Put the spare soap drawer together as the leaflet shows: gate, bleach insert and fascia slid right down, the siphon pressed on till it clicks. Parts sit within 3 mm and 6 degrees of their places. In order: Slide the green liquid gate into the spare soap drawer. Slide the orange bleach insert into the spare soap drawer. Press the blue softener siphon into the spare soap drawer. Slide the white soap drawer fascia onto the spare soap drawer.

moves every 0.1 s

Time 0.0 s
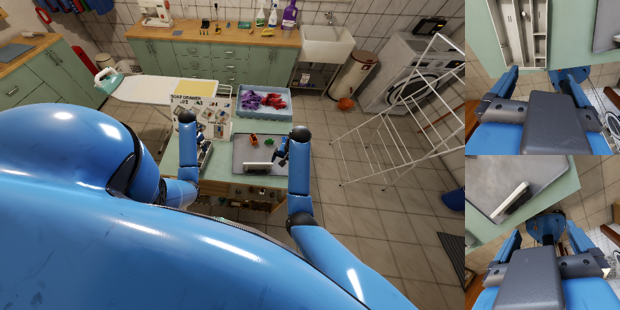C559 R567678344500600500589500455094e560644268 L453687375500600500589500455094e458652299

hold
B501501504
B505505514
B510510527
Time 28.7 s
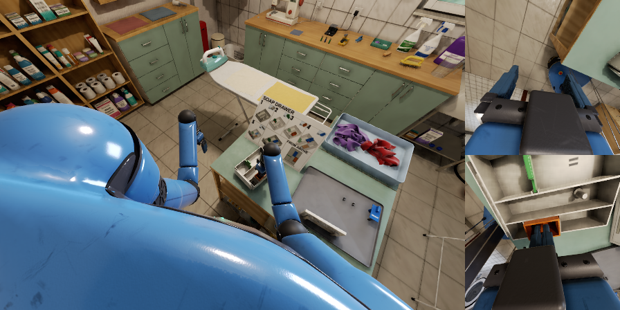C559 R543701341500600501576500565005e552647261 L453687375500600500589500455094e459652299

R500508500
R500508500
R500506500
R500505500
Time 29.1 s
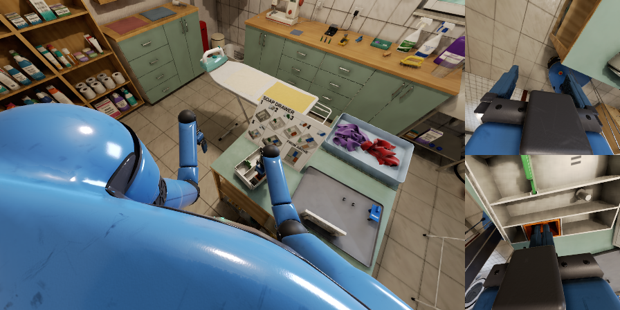C559 R543705341500600501576500566005e552647261 L453687375500600500589500455094e458652299

R500505500
R500504500
hold
R500503500
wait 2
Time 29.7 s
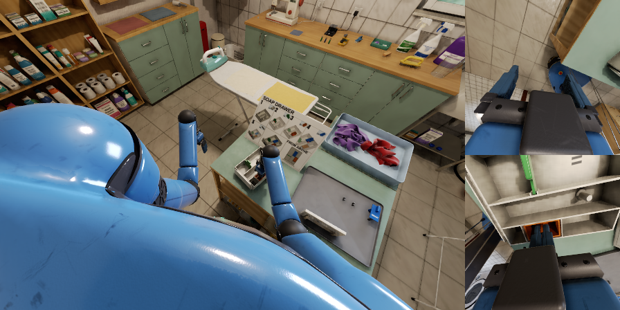C559 R543705342500600501576500566005e552647262 L453687375500600500589500455094e459652299

R500503500500500500523
hold
hold
hold
hold
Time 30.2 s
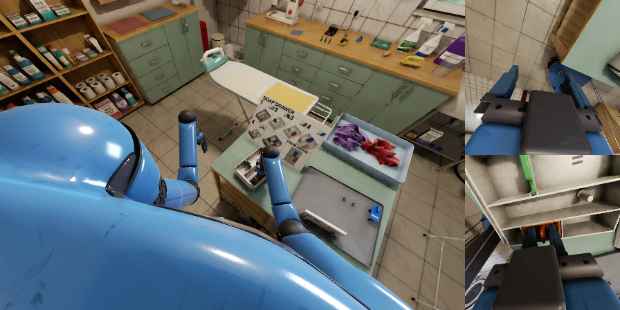C559 R543706341500600501576500566028e552647261 L453687375500600500589500455094e459652298

hold
R500497499
R500491499
R500485499
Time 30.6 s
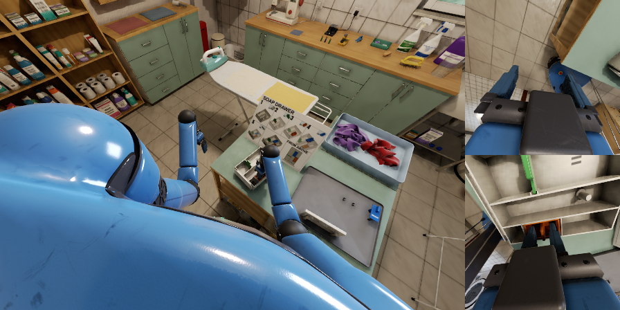C559 R543704341500600501576500566028e552647261 L453687375500600500589500455094e459652299

R500481500
R500482500499500499500
R500485500
R500490500
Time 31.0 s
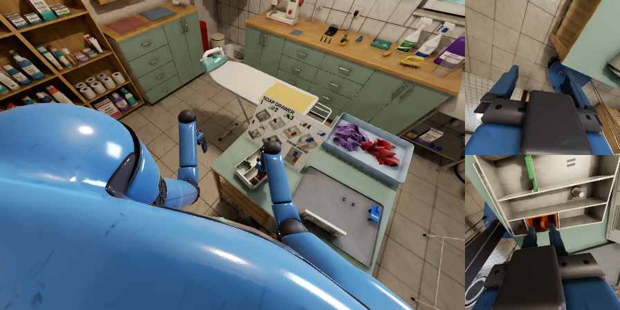C559 R543697341500600500576500566028e552647262 L453687375500600500589500455094e459652299

hold
hold
hold
R505498498500502500500
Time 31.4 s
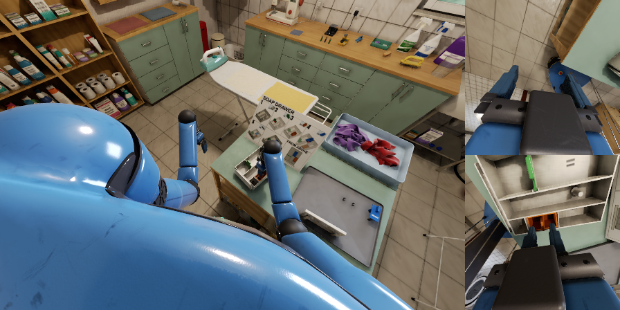C559 R543696341500600500576500565028e552647262 L453687375500600500589500455094e459652299

R512496496501503500500
R521495494501505501500
R528494492500507501500
R536493489500509500500
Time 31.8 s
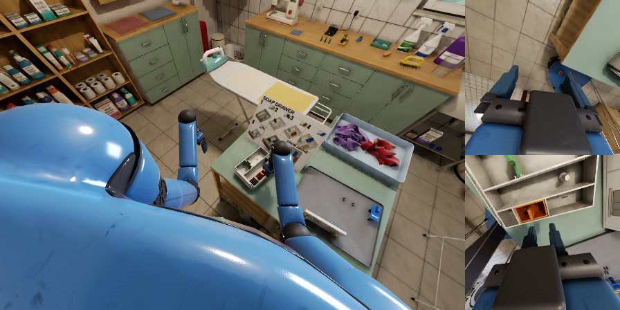C559 R554694338499600501581500558028e555648259 L453687375500600500589500455094e459652299

R541494487501511500500
R543495486501512500500
R543495486501512500500
R543496485501512500500
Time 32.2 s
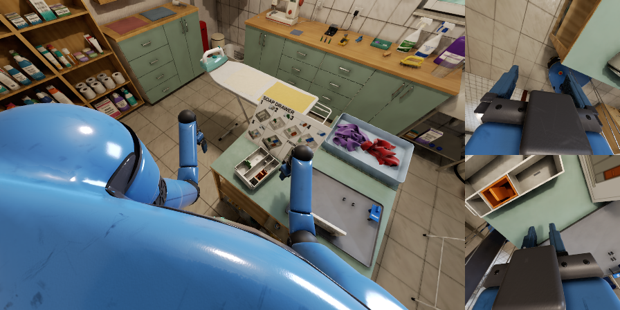C559 R572691332499600503590499543028e561650254 L453687375500600500589500455094e458652299

R543496486501512500500
R542497486501512500500
R543498485501512500500
R543498485500512500500
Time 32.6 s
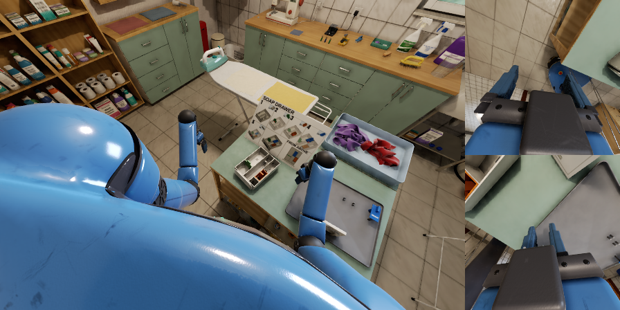C559 R592690326499600505597500525028e566651250 L453687375500600500589500455094e459652299

R543498485500512500500
R543499485501513500500
R544500485501513500500
R544500486501512499500
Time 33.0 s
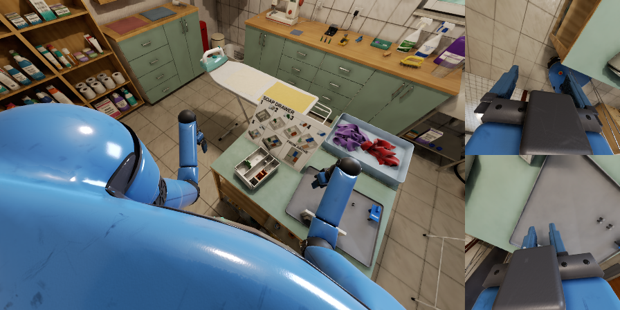C559 R611690319499600506600500506028e571651249 L453687375500600500589500455094e459652299

R543499486501512499500
R543499486501512500500
R543499485501512500500
R543500485501513499500
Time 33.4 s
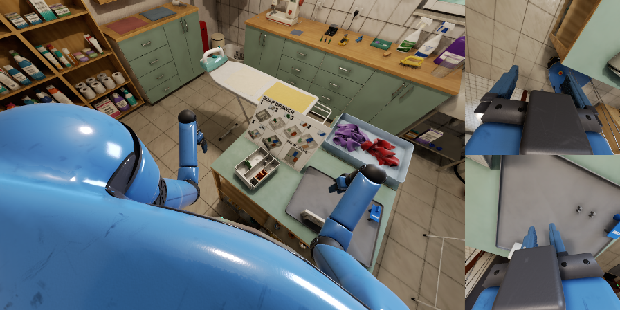C559 R630690313500600508599500488028e578649249 L453687375500600500589500455094e458652299

R543501485501513499500
R543502485501512499500
R543502485501512499500
R544502485501512499500
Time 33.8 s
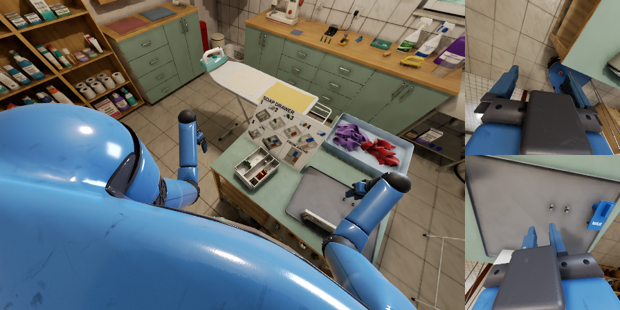C559 R649691306503600509595500469028e587646249 L453687375500600500589500455094e458652299

R544503485501512499500
R543504485501511499500
R543504485501511499500
R543505485501511499500
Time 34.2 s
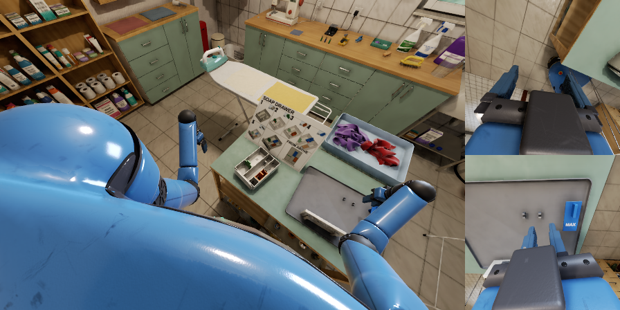C559 R669693300505599510588500453028e597641250 L453687375500600500589500455094e458652299

R542506486501511499500
R537506488500509499500
R530506490500507499500
R522506493501505499500
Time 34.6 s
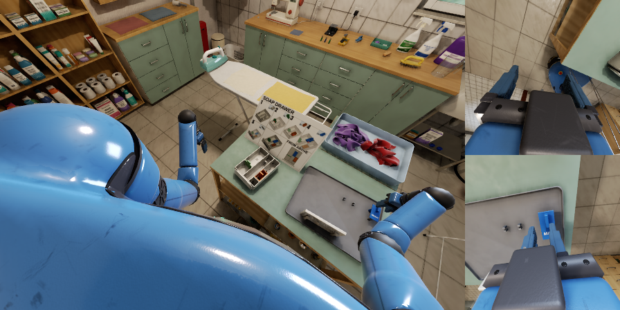C559 R684696295507599510582500442028e608634251 L453687375500600500589500455094e458652299

R515505496501503499500
R508502498
hold
hold
hold
